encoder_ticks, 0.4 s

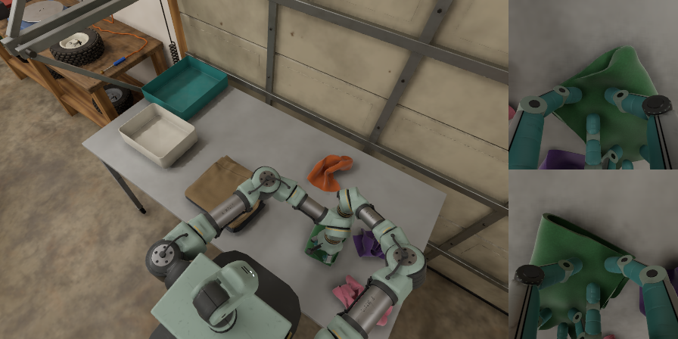R joints 97 18 -117 79 -101 79 -59, 565 -106 856, 0 0 -100, 7 -100 0, 32, tips 0 -24 146, 21 12 147, -21 12 147. L joints 91 -6 -107 81 -112 87 155, 455 -115 849, 0 0 -100, -7 100 0, 33, tips 0 24 147, 21 -12 147, -21 -12 147. Torso joints 347. Base. Camera 1 -114 1959, 45 33 -83, 59 -81 0
3149,2253,713,2947,899,2947,1376,32,0,-24,146,21,12,147,-21,12,147,3080,1980,829,2966,773,3035,3808,33,0,24,147,21,-12,147,-21,-12,147,347,0,0,2048

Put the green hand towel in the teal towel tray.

3141,2251,712,2944,896,2942,1380,33,0,-25,147,21,12,146,-21,12,147,3079,1980,828,2965,773,3034,3807,34,0,25,148,22,-12,147,-21,-12,147,347,0,0,2048
